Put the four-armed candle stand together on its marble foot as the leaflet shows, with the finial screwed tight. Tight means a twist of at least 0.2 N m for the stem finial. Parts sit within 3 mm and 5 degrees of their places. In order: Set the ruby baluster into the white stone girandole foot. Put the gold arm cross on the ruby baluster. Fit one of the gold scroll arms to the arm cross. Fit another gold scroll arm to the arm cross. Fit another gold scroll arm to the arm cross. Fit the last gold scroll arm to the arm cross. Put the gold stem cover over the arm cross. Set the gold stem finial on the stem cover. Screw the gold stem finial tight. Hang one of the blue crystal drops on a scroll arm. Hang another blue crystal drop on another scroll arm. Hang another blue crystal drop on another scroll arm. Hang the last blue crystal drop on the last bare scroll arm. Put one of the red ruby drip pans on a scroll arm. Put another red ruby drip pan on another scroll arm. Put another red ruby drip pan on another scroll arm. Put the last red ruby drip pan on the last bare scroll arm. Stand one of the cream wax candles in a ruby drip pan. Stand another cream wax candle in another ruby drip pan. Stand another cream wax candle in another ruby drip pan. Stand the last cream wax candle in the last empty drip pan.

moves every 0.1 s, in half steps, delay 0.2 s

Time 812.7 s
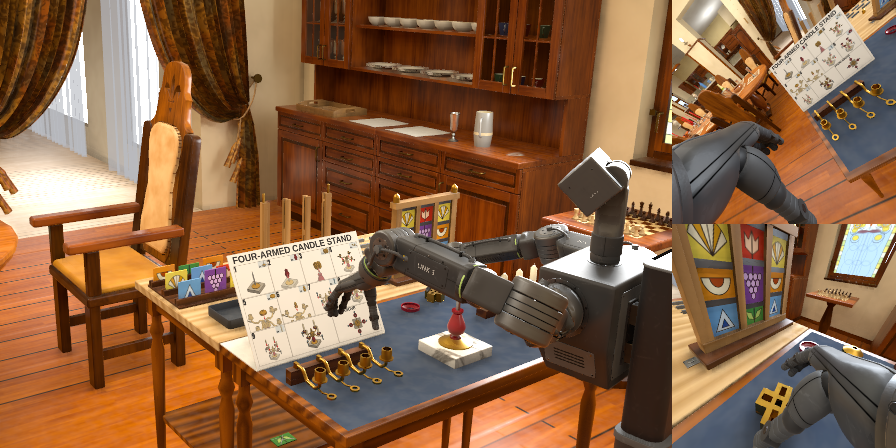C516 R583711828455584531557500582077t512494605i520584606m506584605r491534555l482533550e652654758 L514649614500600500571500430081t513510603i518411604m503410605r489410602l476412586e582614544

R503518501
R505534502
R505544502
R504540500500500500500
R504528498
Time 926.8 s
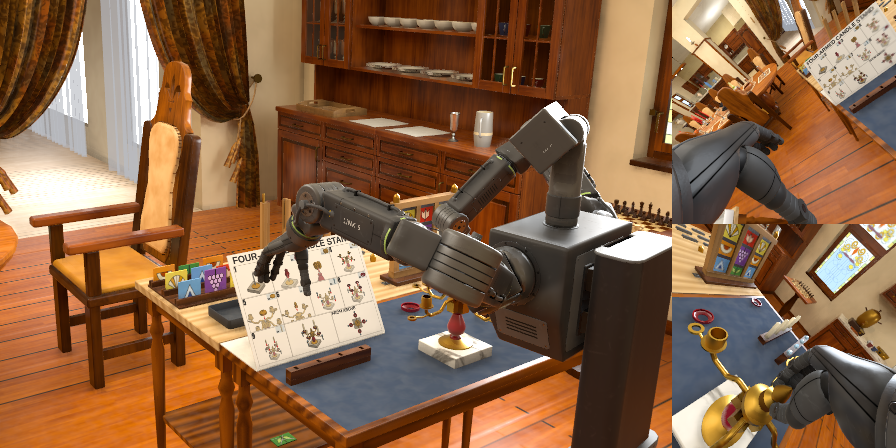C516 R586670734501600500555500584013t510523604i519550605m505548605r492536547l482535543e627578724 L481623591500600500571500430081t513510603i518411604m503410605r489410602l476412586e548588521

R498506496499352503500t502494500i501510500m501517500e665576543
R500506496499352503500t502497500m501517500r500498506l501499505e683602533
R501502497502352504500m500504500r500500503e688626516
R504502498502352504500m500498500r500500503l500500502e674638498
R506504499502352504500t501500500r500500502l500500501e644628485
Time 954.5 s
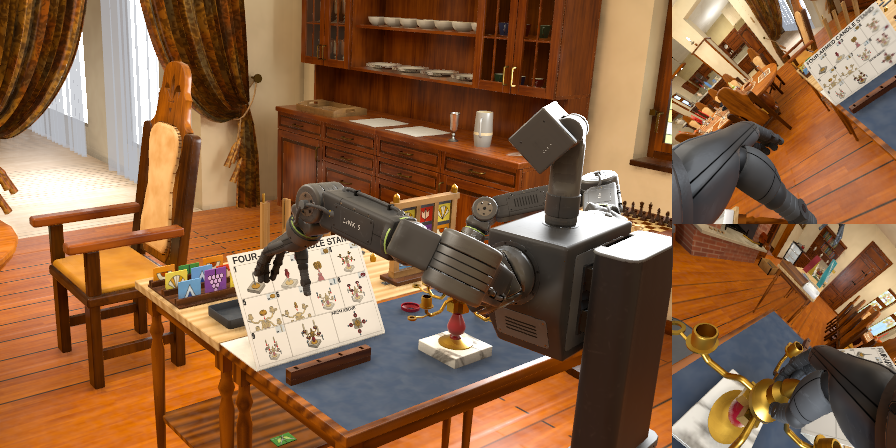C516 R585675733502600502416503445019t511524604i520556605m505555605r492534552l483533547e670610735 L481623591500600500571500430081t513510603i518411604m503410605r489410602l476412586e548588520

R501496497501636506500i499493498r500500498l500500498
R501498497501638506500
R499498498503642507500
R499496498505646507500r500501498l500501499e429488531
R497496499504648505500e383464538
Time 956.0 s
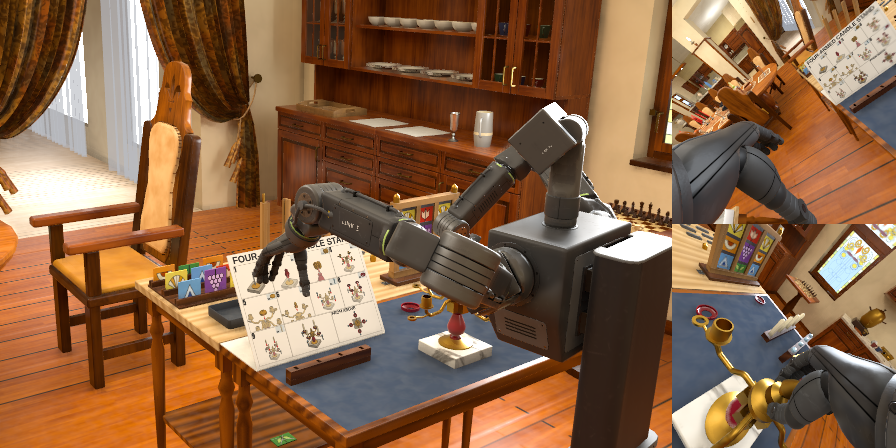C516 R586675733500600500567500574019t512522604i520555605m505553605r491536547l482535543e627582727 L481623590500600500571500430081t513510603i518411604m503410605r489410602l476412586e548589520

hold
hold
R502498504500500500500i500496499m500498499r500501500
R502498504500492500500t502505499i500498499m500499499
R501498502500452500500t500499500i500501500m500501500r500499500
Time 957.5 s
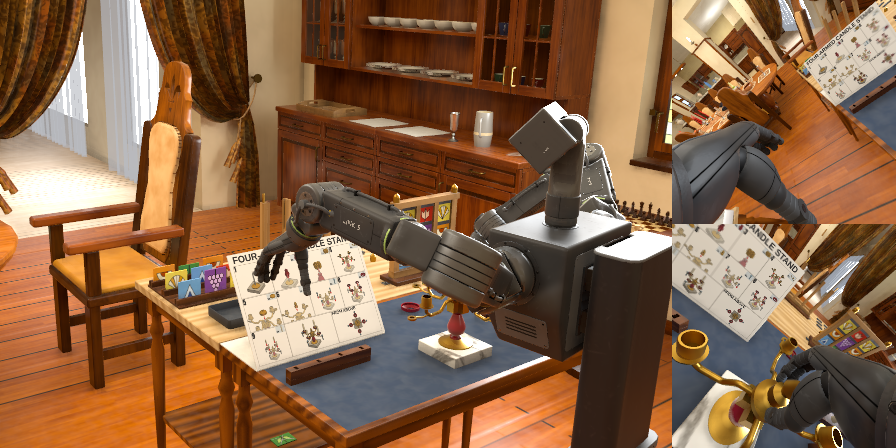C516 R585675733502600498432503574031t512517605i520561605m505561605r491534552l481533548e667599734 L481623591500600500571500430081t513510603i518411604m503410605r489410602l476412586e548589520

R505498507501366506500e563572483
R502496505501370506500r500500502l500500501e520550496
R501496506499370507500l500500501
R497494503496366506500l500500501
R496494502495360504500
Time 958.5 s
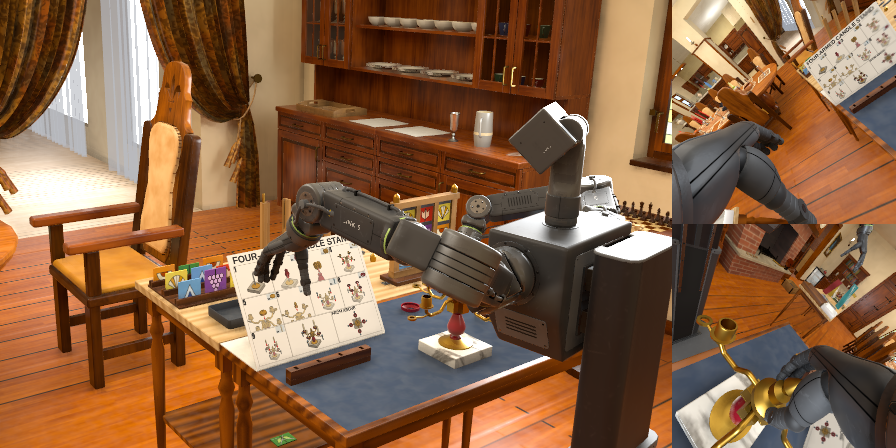C516 R586675734500600502447502415032t512517605i520561605m505561605r491534555l482533550e667614736 L481623591500600500571500430081t513510603i518411604m503410605r489410602l476412586e548589521

R500496500499416498500e403428497
hold
hold
hold
hold
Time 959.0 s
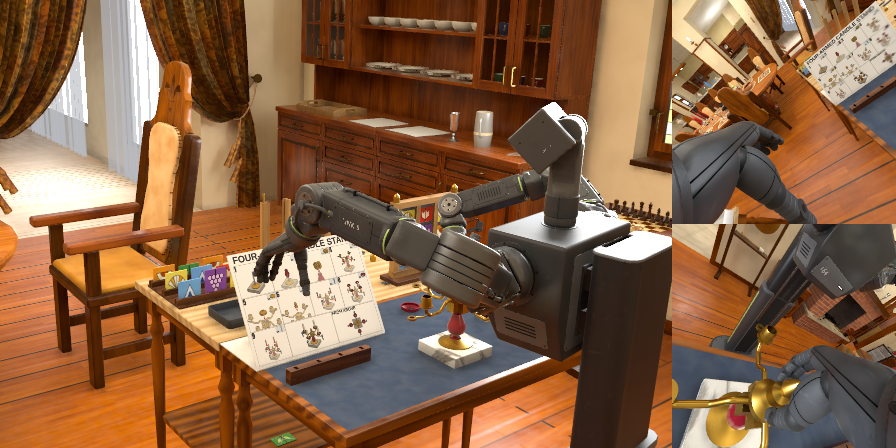C516 R585674733500600500509500400031t512517605i520561605m505561605r491534555l482533550e647604738 L481623591500600500571500430081t513510603i518411604m503410605r489410602l476412586e548589520

Rt500501500
R501500497t500506500i500496500m500495500
R500498496
R502498495t500505500i500496500m500495500
R503498497500508500500t500505500i500496500m500500499
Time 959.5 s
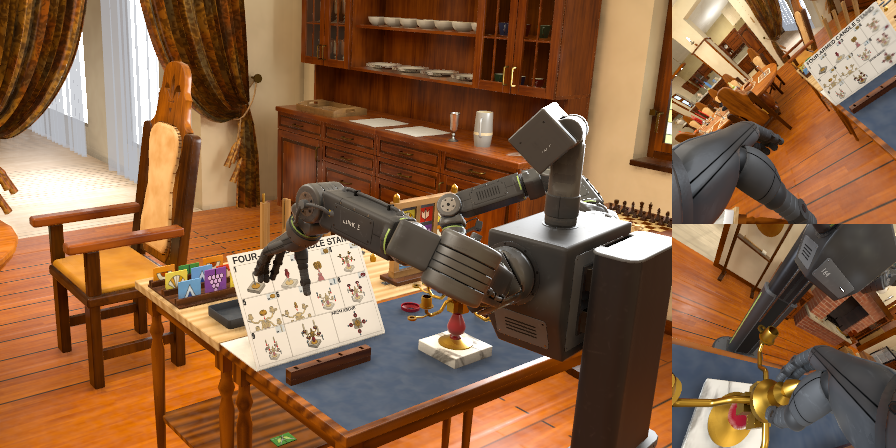C516 R585674733500600500510500401027t512520605i520559605m505559605r491534555l482533550e646604738 L481623591500600500571500430081t513510603i518411604m503410605r489410602l476412586e548589520

R504500498500546500500t500500499i500496500m500501500
R502502499500590500500t500501500i500499500m500499500e582526499
R502502499501624502500t501506498i500499499m500496499e619546493
R504500498501640502500t502511498i499497499m500494499r500500498l500501498e635556484
R504498500499646503500t503515496i499496499m500494498l501500498
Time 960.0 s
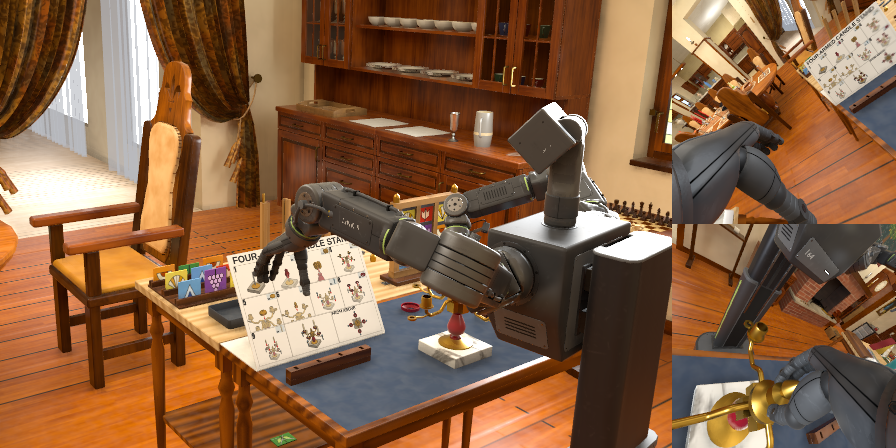C516 R585675733501600501472501404022t511521605i520556605m505556605r491534555l482533550e656607738 L481623591501600500571500430081t513510603i518411604m503410605r489410602l476412586e548589520

R503496501499646503500r500500498l501501498
R502498499500644504500t504512497i499494499r500500498l501501498
R501498497500638504500t503511497r500500498
R501498497500634504500i499493498r500500498l500500498e554526478
R499498498500632504500m500493498r500500498l500500498
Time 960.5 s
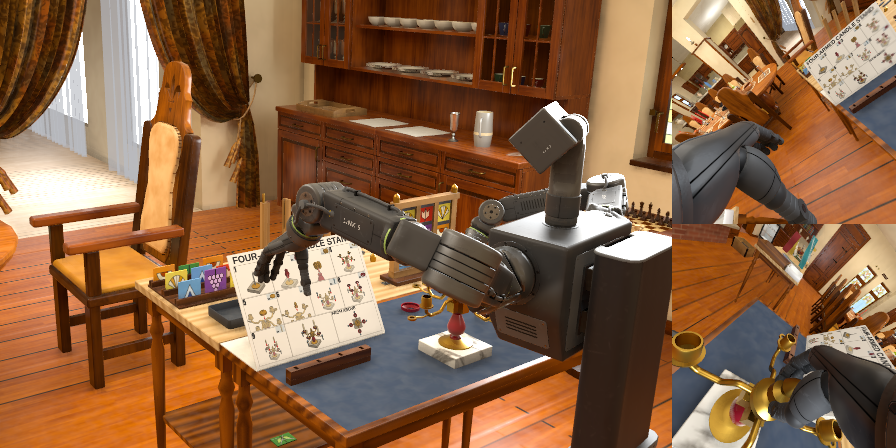C516 R586675733503600501404503472020t513524604i520557605m505556605r491534552l482534547e677612732 L481623591500600500571500430081t513510603i518411604m503410605r489410602l476412586e548588520

R500498500501636506500
R501496502502642505500r500500498l500500498
R501496502504646505500
R498496501504648505500r500501498l500501498e390468538
R497498497504642505500e352410532
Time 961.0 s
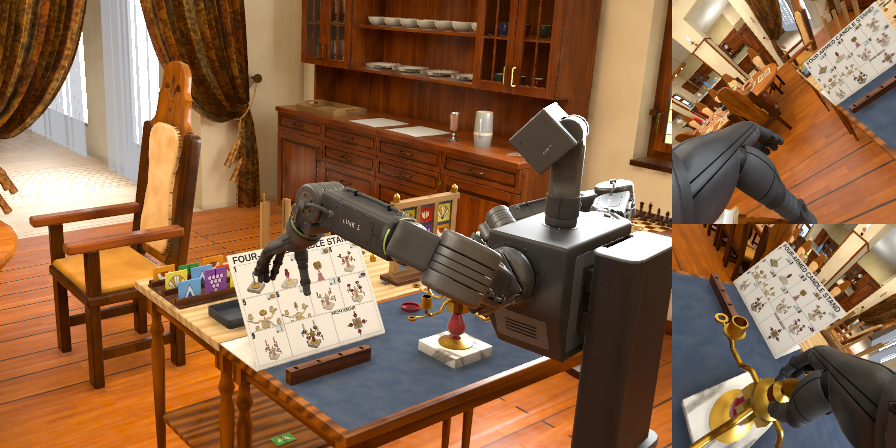C516 R586675733503600498416503554020t513524604i520557605m506556605r492534549l482534544e679615732 L481623591500600500571500430081t513510603i518411604m503410605r489410602l476412586e548589521

R497498499505634502500e321360511
R503496503506628499500e313338482
R506494504507634495500i500496499m499493498r500501499e315352457
R506494504507640495500e328386442
R505494502505646496500e345416435
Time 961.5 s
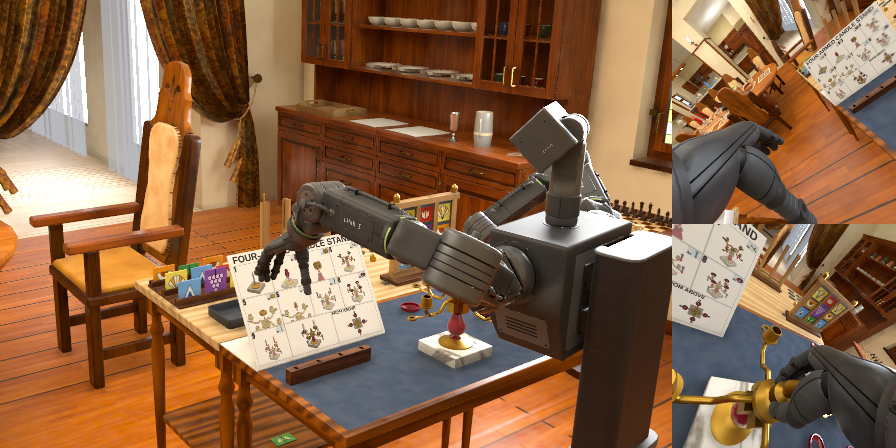C516 R585675733499600497495503600019t512524604i520555605m506557605r492535548l482535543e652598736 L481623591500600500571500430081t513510603i518411604m503410605r489410602l476412586e548588521

R505496502504638498500e381450448
R504496500504598498500
R504496500502554499500
hold
Rt500509498
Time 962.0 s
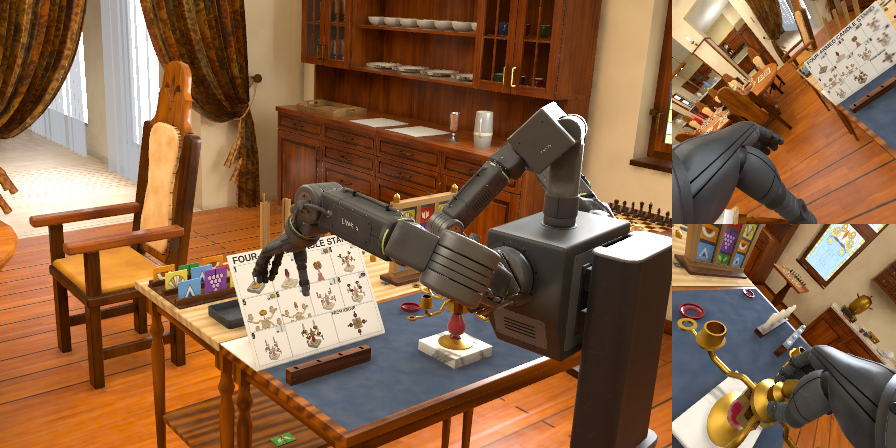C516 R585675733500600500573500568019t514524604i520555605m505556605r492536547l482535543e624582726 L481623591500600500571500430081t513510603i518411604m503410605r489410602l476412586e548589520

Rt500511497
hold
Rt500506499i499498500m500497499
R504496500500498500500t501500500i500501500m500501500
R504498500500470500500t500499500
R504498498500426500500t500499500i500502500m500502500
R502500499500386500500t500498500i500503500m500503500e562498516
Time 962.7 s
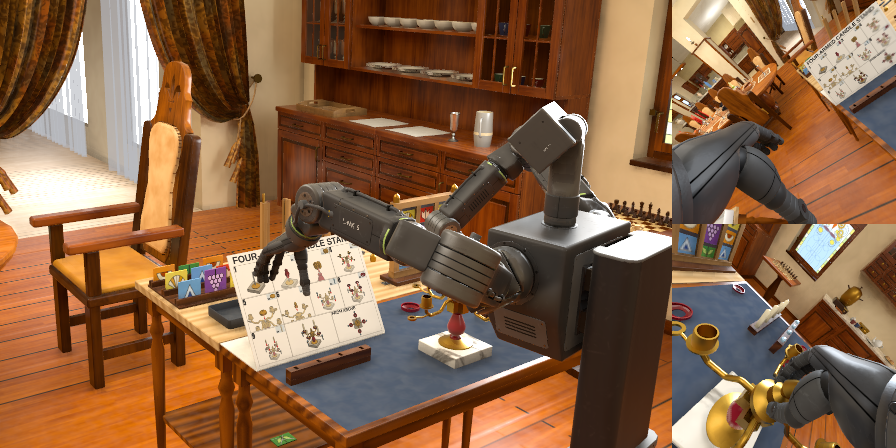C516 R585675733500600500577500564021t513522605i520555605m505556605r492536547l482535543e623582726 L481623591500600500571500430081t513510603i518411604m503410605r489410602l476412586e548589520

R502498499500364500500t499497500i500504500m500504500e596514530
R503500497500356500500i500502500e632538542
R504498498501354502500i500501500r500500501l500500501e661562543
R502498499501354502500i500501500m500501500r500500503l500499503e681582534
R501498497501354502500r500499503l500498505e690604519
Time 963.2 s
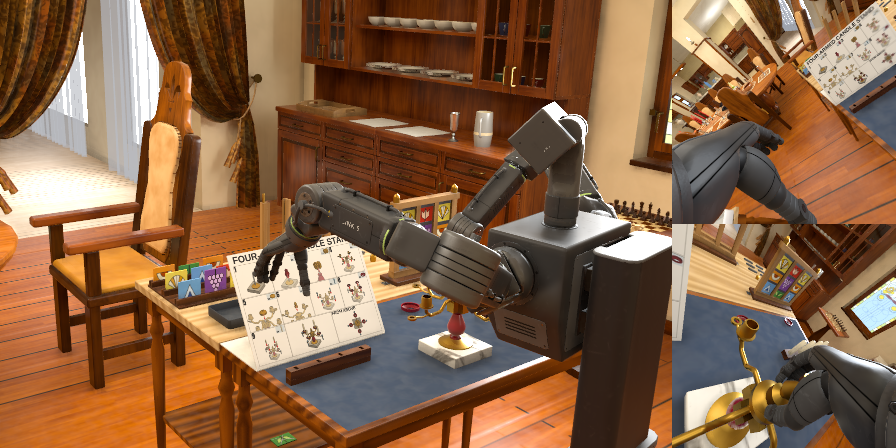C516 R585675733501600499516500599029t514518605i520559605m505560605r492536547l482535543e636582729 L481623591501600500571500430081t513510603i518411604m503410605r489410602l476412586e548589520

R503498497502352504500r500498505l500499503e687620498
R505498498502352504500r500499503e663622483
R505498502500356504500i500501501r500500503l500500501e627604477
R504496505501362506500t499500500r500500502e581580480
R501496508501368506500e535556491
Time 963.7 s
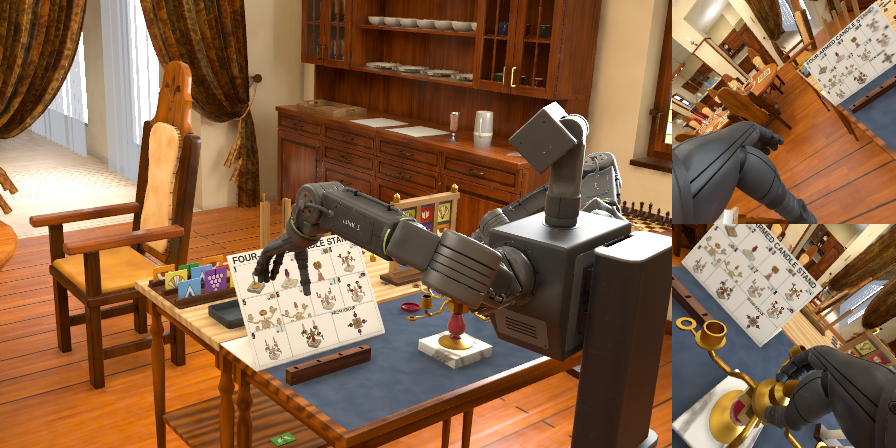C516 R585675732503600499418503557030t513518605i520560605m505561605r492534552l481534547e676606732 L481623591500600500571500430081t513510603i518411604m503410605r489410602l476412586e548589520

R501494506499370507500r500500502l501500501e503540503
R498494505499368507500l501500501
R498492501496362506500r500500501l500500501
R496494500496358506500l500500501
R497494497495354504500l500500501e401498533
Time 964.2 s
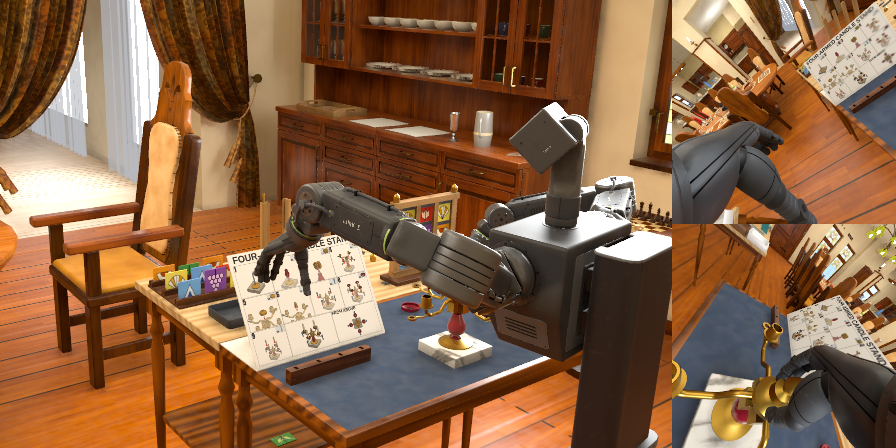C516 R586675733503600501403504477031t512518605i520561606m505561605r492534555l482533548e678613732 L481623591500600500571500430081t513510603i518411604m503410605r489410602l476412586e548589520

R497496497495356504500
R497496497496362502500l500500501e379480523
R496498495496368502500e367438510
R498496496497400499500e386424500
hold
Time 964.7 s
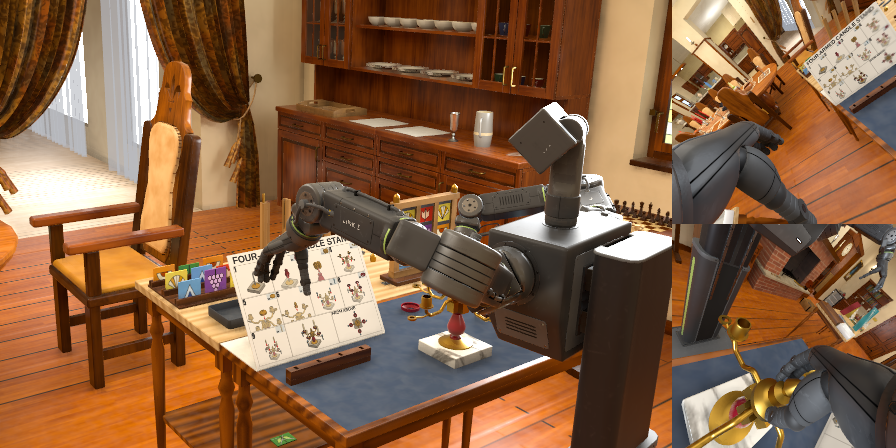C516 R586675733500600501467501406031t512518605i520561606m505561605r492534555l482533549e660613738 L481623591500600500571500430081t513510603i518411604m503410605r489410602l476412586e548589520

R503496503502476499500
hold
hold
hold
R502500499t500505500i500494500m500496500
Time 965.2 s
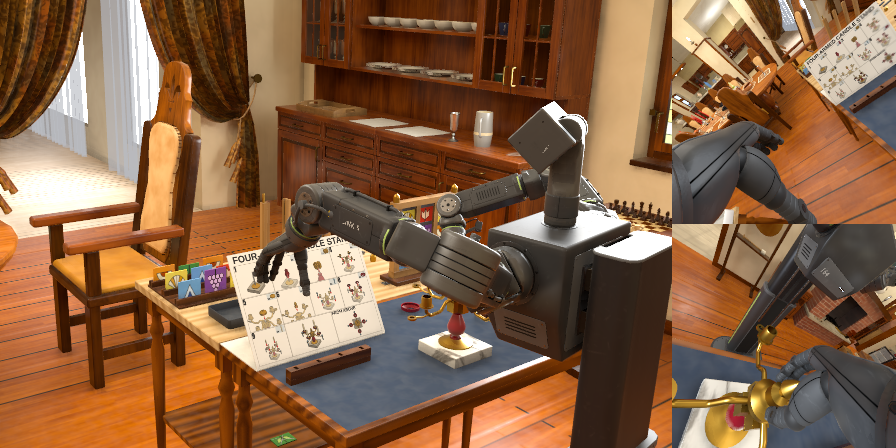C516 R585674733500600500510500400031t512518605i520561606m505561605r492534555l482533550e646604738 L481623591500600500571500430081t513510603i518411604m503410605r489410602l476412586e548589520

R501500497501500497500t500506500i500493500m500495500
Rt500506500i500493500m500495500
R503498497500508500500t500503500i500492499m500495500
R504498498500546500500t500500499i500498499m500495500
R504498498501590502500t500503499i499496499m500499500e581524500
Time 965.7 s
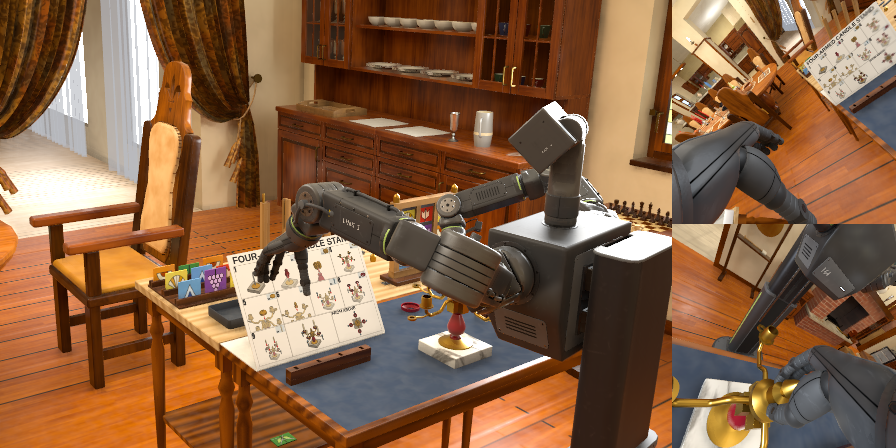C516 R585675733501600500510500401022t512521605i520556606m505556605r492534555l482533550e646604738 L481623591500600500571500430081t513510603i518411604m503410605r489410602l476412586e548589520

R503500501501624502500t501512497i499494498m500498498r500500499e619544493
R503500501501640502500t502519495i498491498m500494497r500500497l501500498e629550485
R503498501499646503500t503523493i498489497m500491496
R501498502499646503500t504521493i498488496m500490496
R501498502500644504500r500500498l500500498e593522468
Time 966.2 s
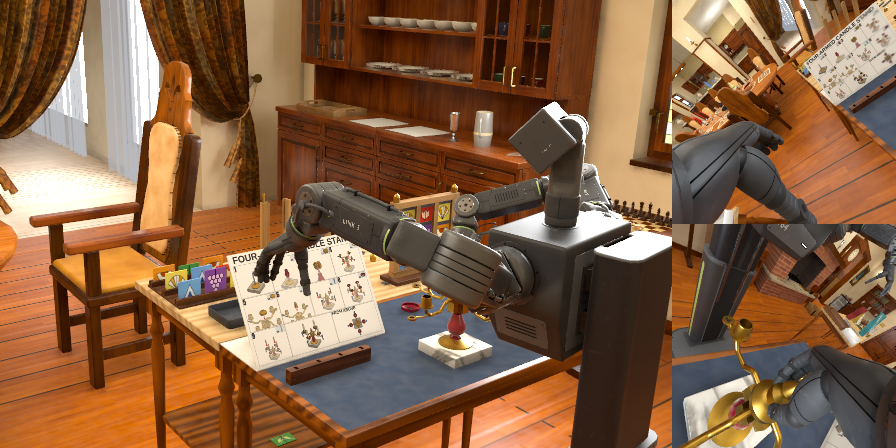C516 R585675733501600501454502411019t511523604i521554606m505556605r492534554l482533550e661609737 L481623591500600500571500430081t513510603i518411604m503410605r489410602l476412586e548589520

R500498500500638504500t504519494r500500498
R502498499500634504500t503519494r500500498l500500498e554530478
R502498499500634504500
R501498502502636505500i497488496m499489496r500500498l500501498
R501498502504642505500
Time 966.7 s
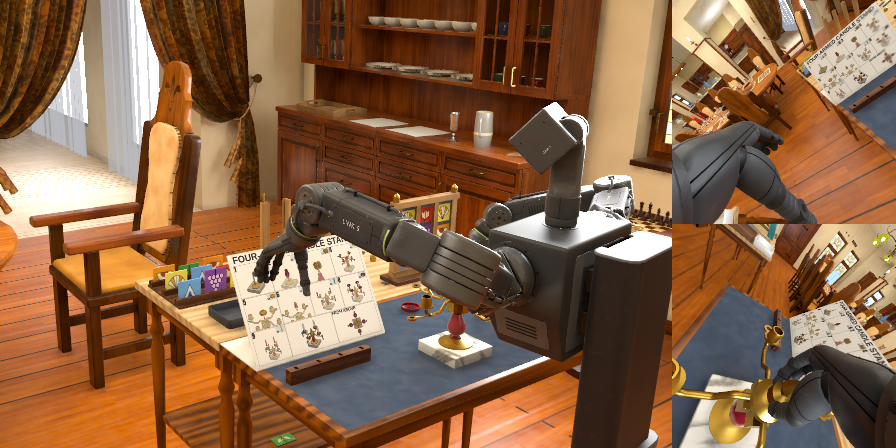C516 R585675733503600500401503490018t512524604i522553606m506556605r492534551l482533546e679613732 L481623591501600500571500430081t513510603i518411604m503410605r489410602l476412586e548589520

R501498502504646505500
R501498502504648505500t506519494r500501498l500501498e392472537
R500500500504644505500e352410530
R501500502505636502500e320354509
R506498504506632499500e307334478
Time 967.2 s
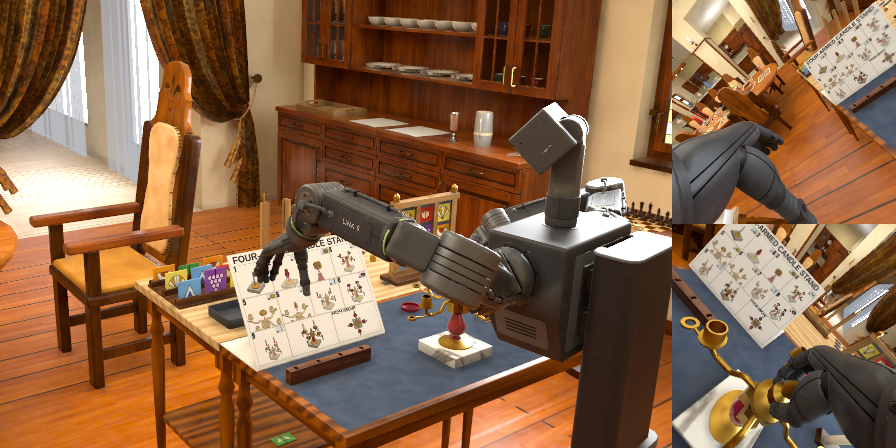C516 R585675733502600498436503577018t510524604i522553606m505556605r492534549l482534544e672614735 L481623591500600500571500430081t513510603i518411604m503410605r489410602l476412586e548589521

R509496505507638495500t510519494m500487495r499501499e312352456
R509496505507644495500e328390442
R509496505505648496500e347420436
R506496504504636498500t510520493i496489496r500501500e383454449
R505496502504594498500m500490496
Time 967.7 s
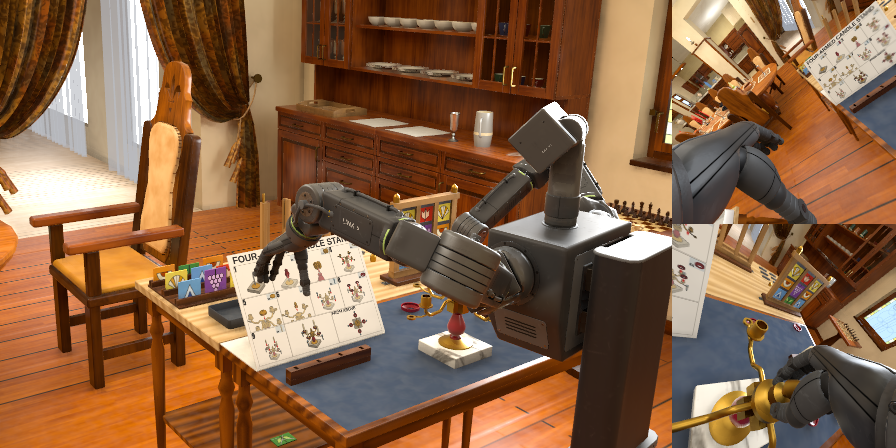C516 R585675733500600498525502597017t509524604i522552605m505556605r491536547l482535543e637587732 L481623591500600500571500430081t513510603i518411604m503410605r489410602l476412586e548589520

hold
hold
Rt512521493
hold
Rt511519494i497490497m500491497
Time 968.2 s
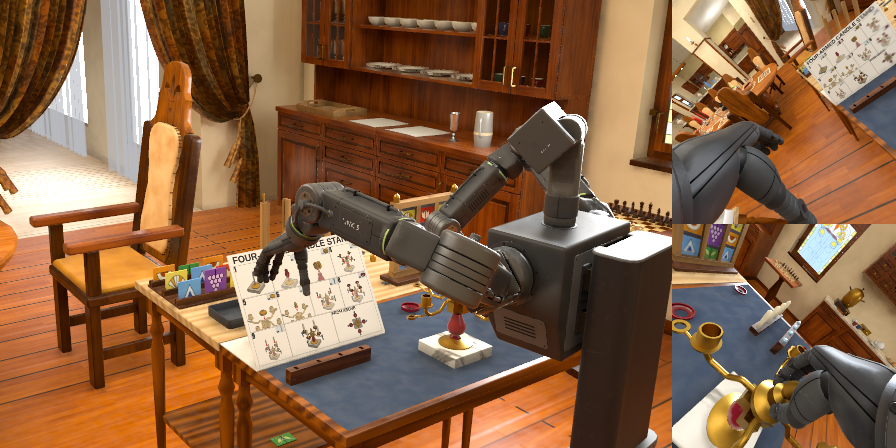C516 R585675734500600500576500565018t509523604i521552605m505555605r492536547l482535543e623582725 L481623591500600500571500430081t513510603i518411604m503410605r489410602l476412586e548589520

Rt505509498i499495499m500496499
R504498500500498500500t499500500i500501500m500501500
R504498500500466500500t500499500
R504498500500422500500t500498500i499502500m500502500e536492506
R504498500500384500500t501498500i500502500m500502500e570500520
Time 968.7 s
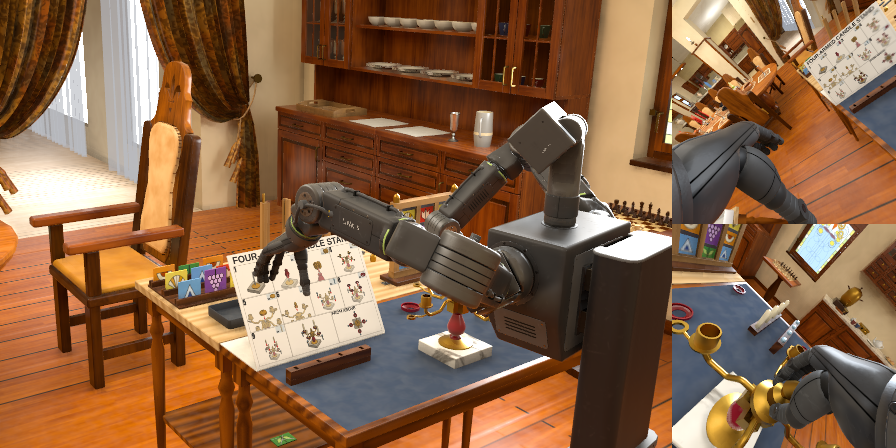C516 R585675734500600500576500564019t509522604i522553606m505556606r492536547l482535543e622581725 L481623591500600500571500430081t513510603i518411604m503410605r489410602l476412586e548589520

R504498498500364500500t500497500i500504500m500504500e602518534
R504498498500356500500t501497500i500507500m500504500r500498502l501498502e634540542
R502498499500354500500t502498500i499506500r500499503l501498503e660562541
R501498497501354502500t502499500i499503500r500498506l500499505e680588532
R501498497501354502500t502500500l500499503e693610518
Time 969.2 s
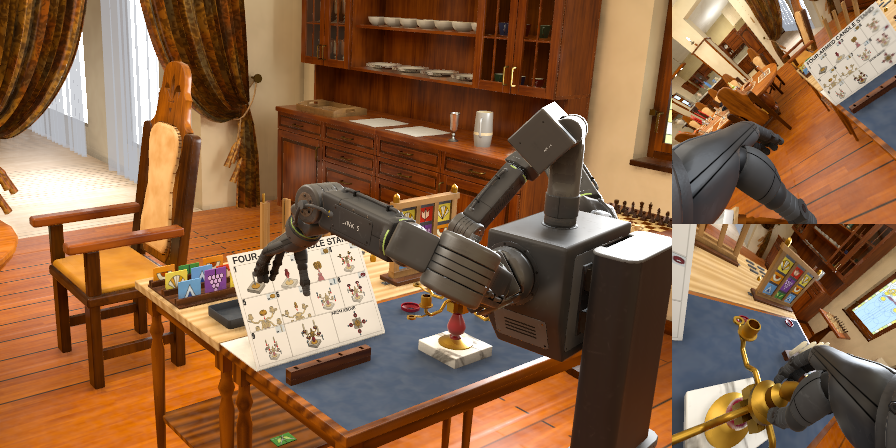C516 R586675734501600499515500599028t510518605i521558606m505560605r492536547l482535543e637583730 L481623591501600500571500430081t513510603i518411604m503410605r489410602l476412586e548589520

R503498497501352502500r500500502e687624498
R504498500502352504500r500500502l500500501e660620482
R505498502500356504500l500500501e618602476
R504496505501364506500e574574480
R503496507501368506500r500500502l500500501e535556491
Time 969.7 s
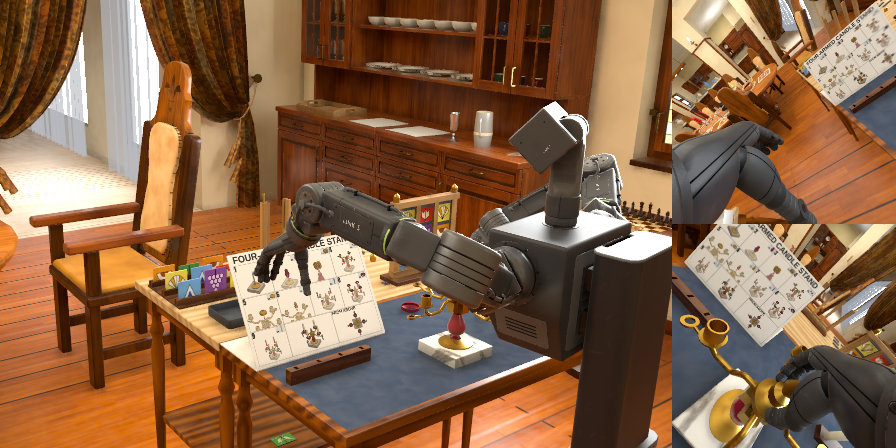C516 R585675733504600499417504556032t512517605i520561606m505561605r492534553l482533548e676607732 L481623591500600500571500430081t513510603i518411604m503410605r489410602l476412586e548589520

R501494506499370507500l500500502e503536503
R498496505499368507500
R497494503496362506500
R498494501496358506500
R497494497495354504500e396492532
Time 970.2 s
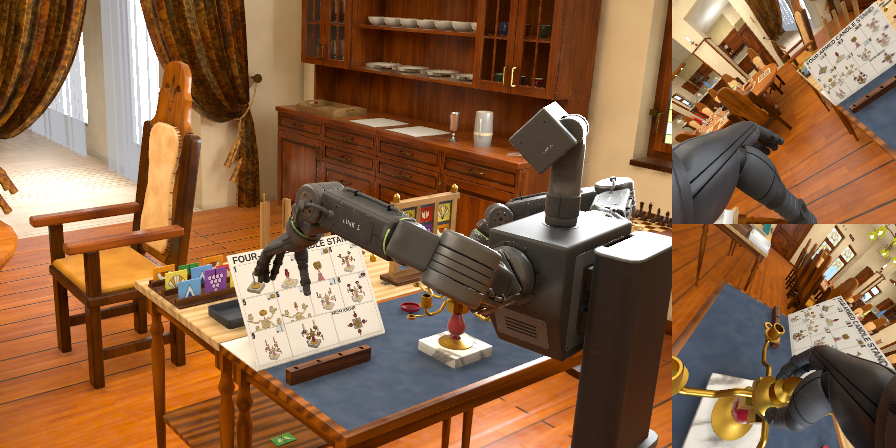C516 R586675733504600501403504476032t512517605i520561606m505561605r492534556l482533550e678614732 L481623591500600500571500430081t513510603i518411604m503410605r489410602l476412586e548589520

R498494496495366504500
R498494496496408502500
R499496498496450502500
hold
R504498498500494500500
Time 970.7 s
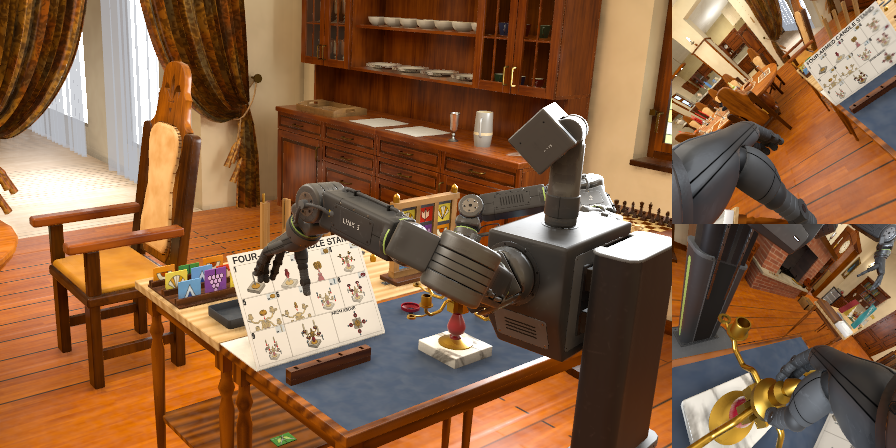C516 R586675734500600501461501408032t512517605i520561606m505561605r492534556l482533550e661613738 L481623591500600500571500430081t513510603i518411604m503410605r489410602l476412586e548589520

hold
R502500499t500502500i500497500m500498500
Rt500506500i500493500m500495500
R498502496m500495500
Rt500506500i500493500m500495500
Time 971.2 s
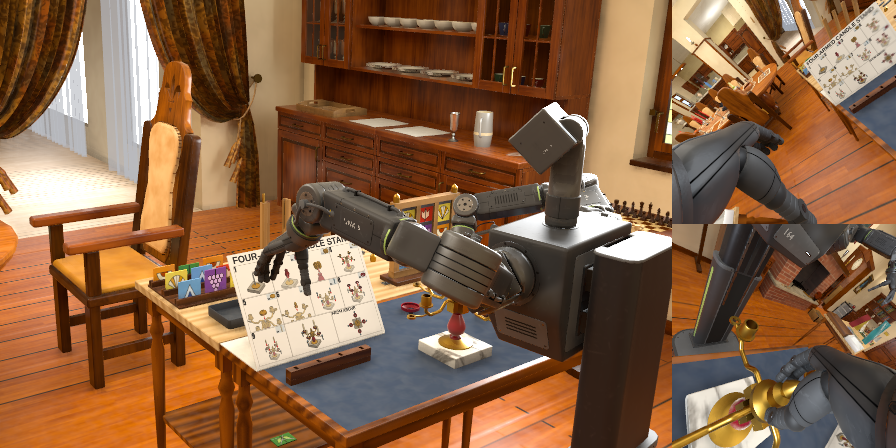C516 R586674733500600500469500405031t512517605i520560606m505561605r492534556l482533550e659613738 L481623591500600500571500430081t513510603i518411604m503410605r489410602l476412586e548589520

R500500496500502500500t500503500i499498500m500494500
R501500497500528500500t500500499
R502500499500568500500t500505499i499495499m500499499e552494488
R502500499503600501500t501513497i499492498m500497498r500500498l501500498
R503500501501618502500t502520494i499488496m500493496
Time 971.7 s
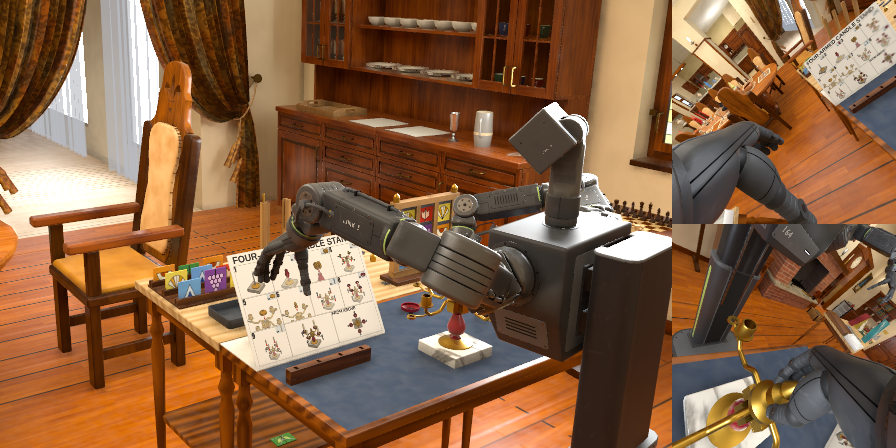C516 R585675733501600500465500406022t512520605i520555606m505554606r492534556l482533550e659613738 L481623591500600500571500430081t513510603i518411604m503410605r489410602l476412586e548589520

R503498501501626502500t504521493i498488496m500490496r500500497
R501498502499628503500m499489495l501500498
R499498503500628504500t507519494m499488495r500500498
R499498503501626506500i497488496r500500498l501500498
R499496503501600506500m500489496r500500498l500500498
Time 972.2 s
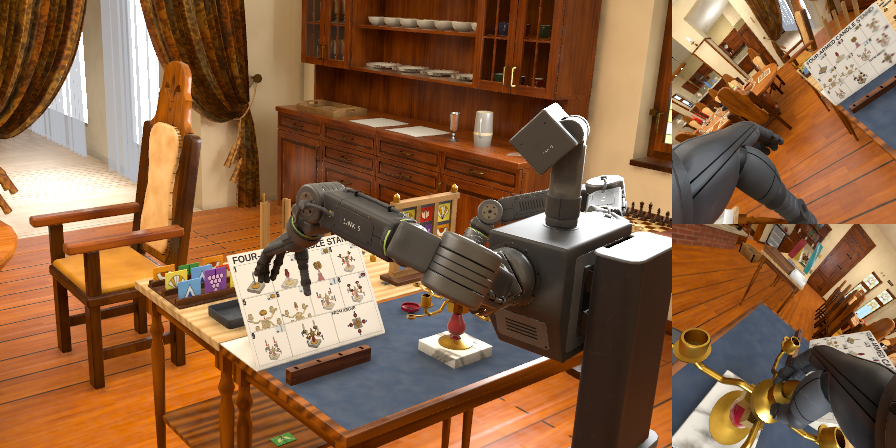C516 R585675733503600501406503466018t509524604i521553606m505556605r492534553l483533548e678613732 L481623590500600500571500430081t513510603i518411604m503410605r489410602l476412586e548589520

R499496503501562506500
Rt509517495i497489496m500491496r500500498l500500498
Rt510519494i497488496m499490496r500500498
Rr500500498l500501498
Rt511520493r500501498
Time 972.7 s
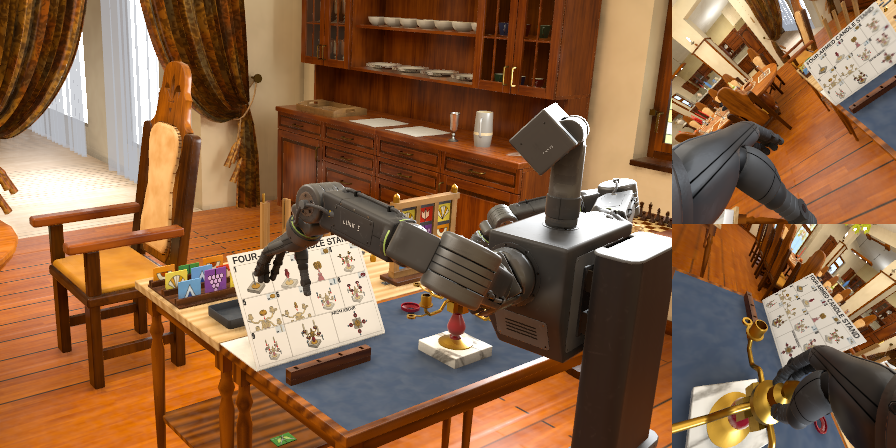C516 R585675733500600500402500518017t508524604i522553606m505555605r492534550l482533545e681614731 L481623591500600500571500430081t513510603i518411604m503410605r489410602l476412586e548589520

hold
R501496502500500500500t507513497i497492498m500494498
R501498502t501503500i499498500m500499500r500499501
R503498501500488500500t500499500i500501500m500501500
R504500500499452498500t500499500m500502500
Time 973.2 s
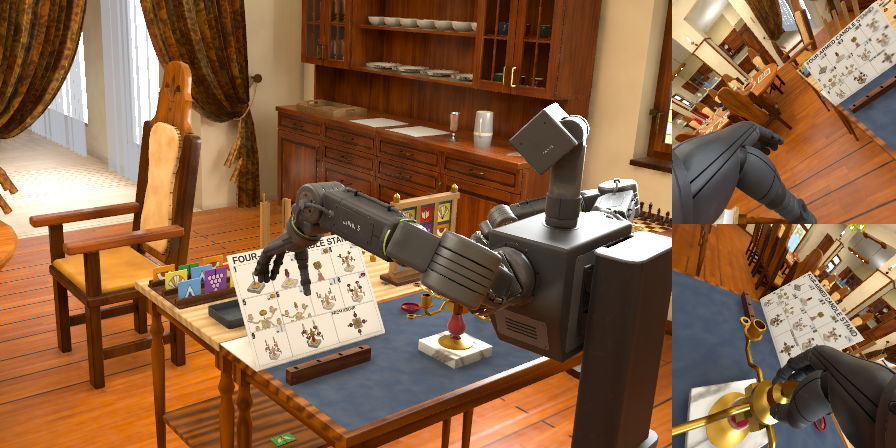C516 R585675733500600500402500518017t509524604i522552606m504554605r492535548l482534543e681614731 L481623591500600500571500430081t513510603i518411604m503410605r489410602l476412586e548589520

R505500502499418498500t500499499i500502499m500502499
R503498501500392500500t500498500i500502500m500502500
R502496499499394503500t501495500i500508499m500506500r500500501l500500501
R498494496498424505500t503496500i499507499m501507500r500500503
Ri497505499m501505500l500499504
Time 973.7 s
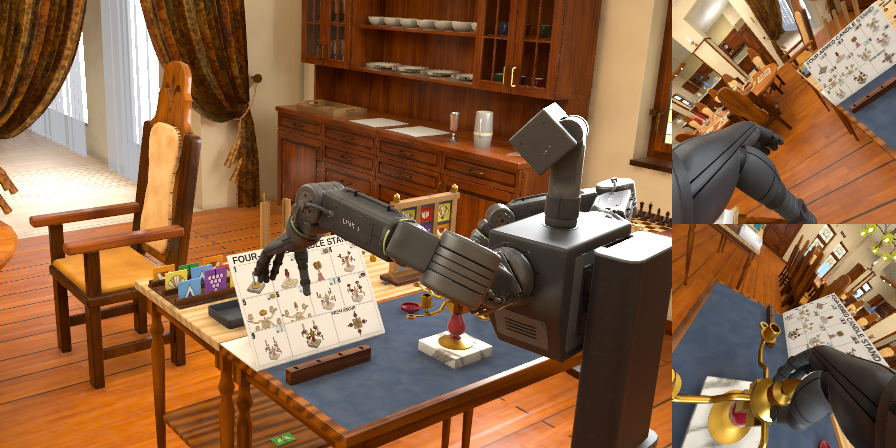C516 R586675734502600501402502482023t509521604i523557606m504557605r492533549l482534543e679614732 L481623591500600500571500430081t513510603i518411604m503410605r489410602l476412586e548589520

R501498497499484503500i497500500m501500500r499501504l500499503
Rt502500500
Rr500501503l500500501
Rr500500502l500500501
Rl500500501
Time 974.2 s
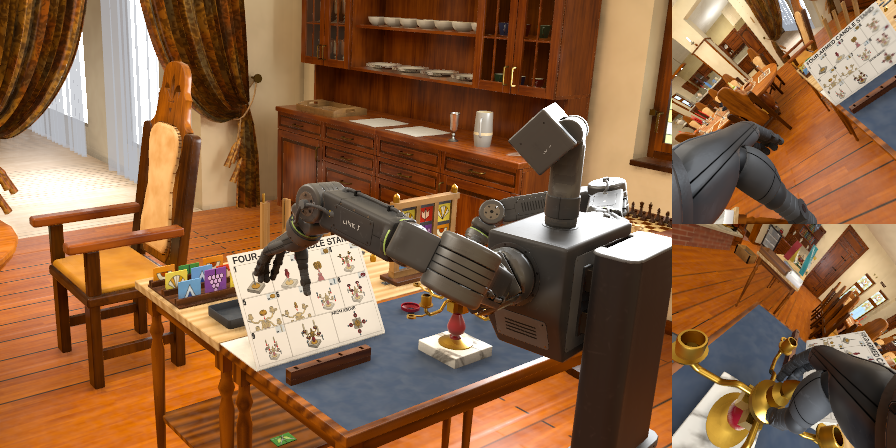C516 R585675733500600500413500451032t512517604i520562605m505562605r491534553l482533547e675614733 L481623591500600500571500430081t513510603i518411604m503410605r489410602l476412586e548589520

Rl500500501
Rl501500501
R502500499502500499500l501500501
Rl500500501
Rl500500501
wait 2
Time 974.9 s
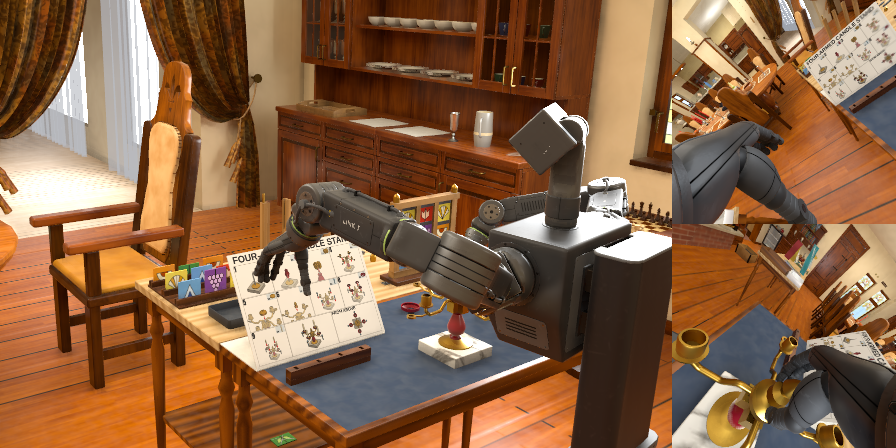C516 R585675733500600501413501451031t513517604i520561605m505561605r492534555l482533550e675614733 L481623591500600500571500430081t513510603i518411604m503410605r489410602l476412586e548589520

Rt500503500i500496500m500497500
R502498499498500501500t500504500i500495500m500496500
Ri500495500m500496500
Rt500503500i500495500m500496500
Rt500503500i500495500m500496500
R502498499500504500500i500500499m500496500
R502498499500526500500t500506499i499496499m500497499
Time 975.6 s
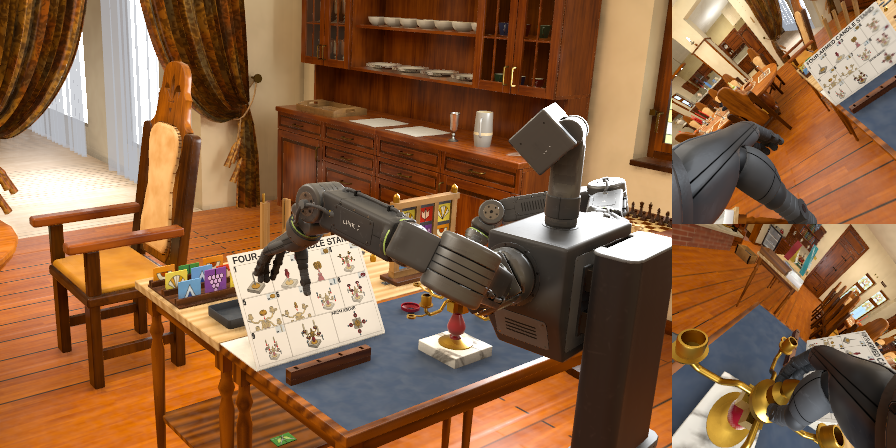C516 R585675733500600500413500451023t513521604i520556606m505556605r492534555l482533550e675614733 L481623591500600500571500430081t513510603i518411604m503410605r489410602l476412586e548589520

R501498497500552500500t502522493i498488496m499490496r500500498l500500499
R503498497500574500500t504530488i498483495m499487494l501500498
R503498497501582502500m499487494r500500497e528496485
R500498496501582502500t507529488i498484495m500485494l501500498
R498498496501578502500t509532485i497483493m500482491r500500498l501500498
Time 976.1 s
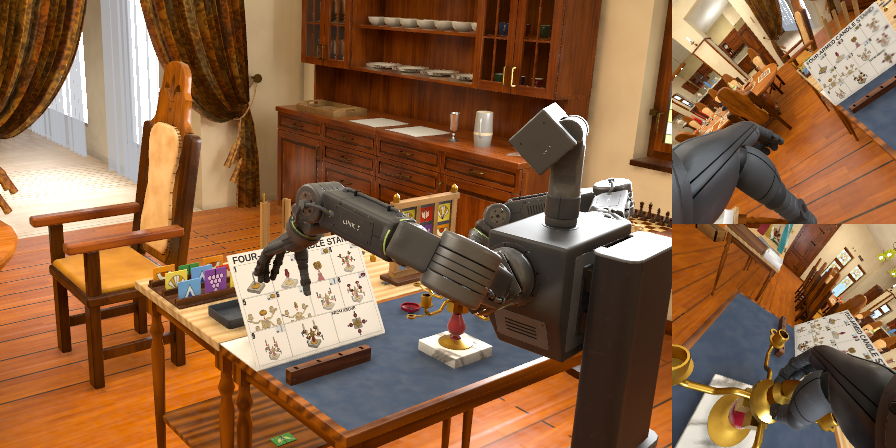C516 R585675733501600500403501477018t509524604i520554605m505555605r492534554l482533548e678614732 L481623591500600500571500430081t513510603i518411604m503410605r489410602l476412586e548589520

R499498498501574502500t512536482i496482493m499480490r500500498l500500498
R500498500501568502500t515539478i495482492m497477488r500500498l500500498
R500498500501566502500r500500498l500500498
R499498503501562502500t517539478r500500498
R502498505501546502500t518539477r500501498l500501498
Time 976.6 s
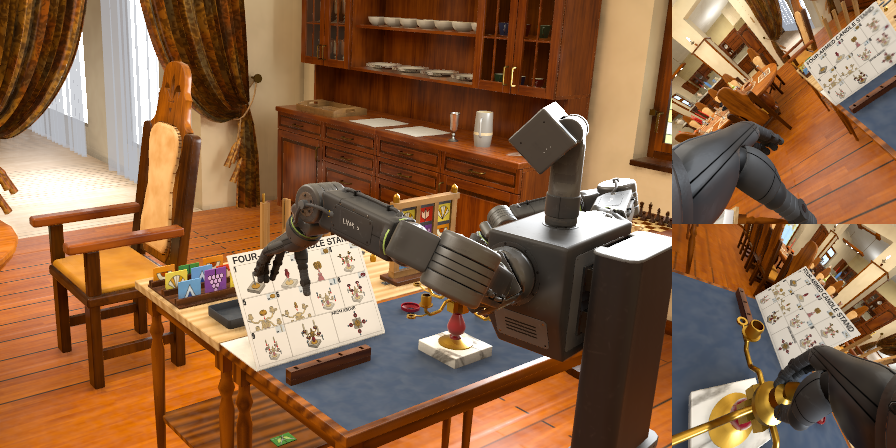C516 R585675732500600500405500532016t504524603i517551605m507555605r492534550l482533545e680614731 L481623591500600500571500430081t513510603i518411604m503410605r489410602l476412586e548589520

hold
Rt520540477
hold
Rt521540476m497478488r500501499l500501500
hold
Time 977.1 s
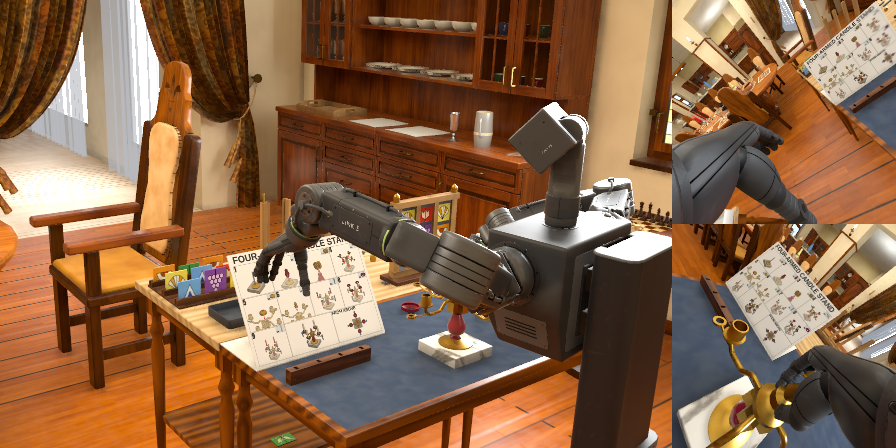C516 R584675732499600500413499550016t504524603i516551605m507555605r492535548l482534543e678614732 L481623591500600500571500430081t513510603i518411604m503410605r489410602l476412586e548589520

R505498507t512523492i501490497m498488495
R508498509499500498500t495500499i500499500m501500500r500499501l500499500
R508498509499482498500t495500499i500501500m501501500
R510500507499452498500t495499500i499501500m501501500
R510500507500422500500t497499499i499501499m501501499
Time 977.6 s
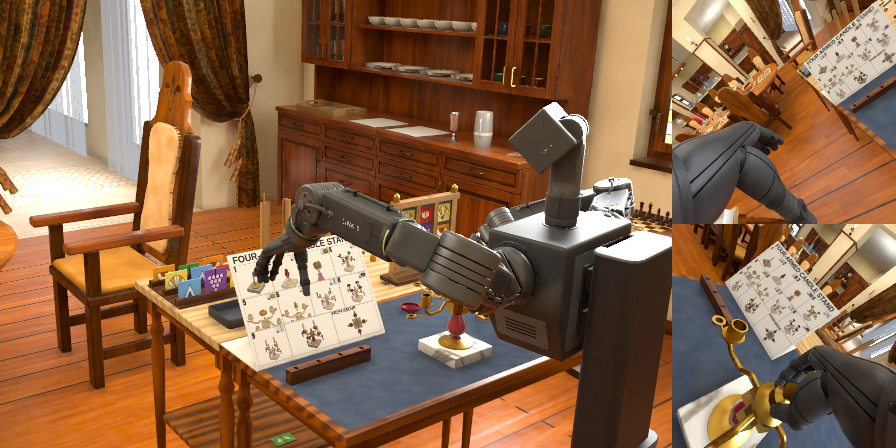C516 R585675732500600500413500549020t508522604i518552605m506556606r492535548l482534543e678614732 L481623591500600500571500430081t513510603i518411604m503410605r489410602l476412586e548589520

R507500506500406500500t498498499i499501499m501502499
R505500507499398503500t503494500i499506500m500506500r500500502l500500502
R502498504499396503500t505495501i501507500m499505500r500500503l501499503
R499496503498412505500t506498501i501506500m499501500l500501504
R498494501498442505500t505500501i502502500m499499500l501500504
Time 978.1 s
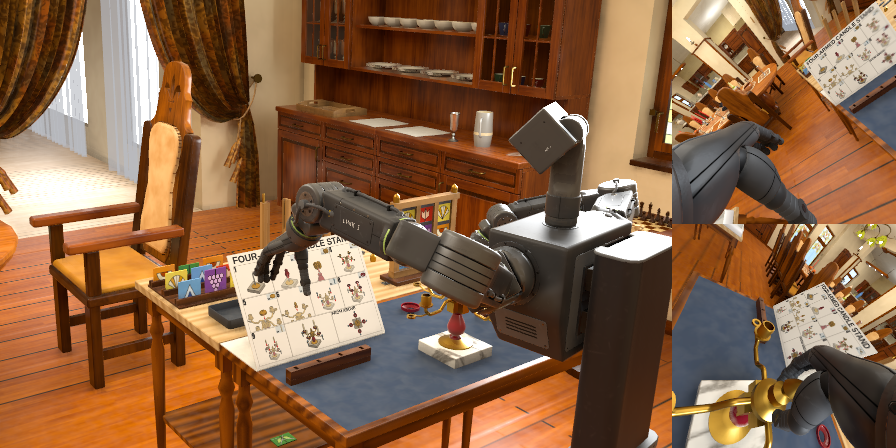C516 R586675733502600500400502496030t506518603i517560605m507562605r492534550l482533544e681615731 L481623591500600500571500430081t513510603i518411604m503410605r489410602l476412586e548589520

R499496498i502499500m499498500r500500502l500500503
Rt502501500
R501498497500498500500i501498500r500500502l500500501
Rr500500502l500500501
hold
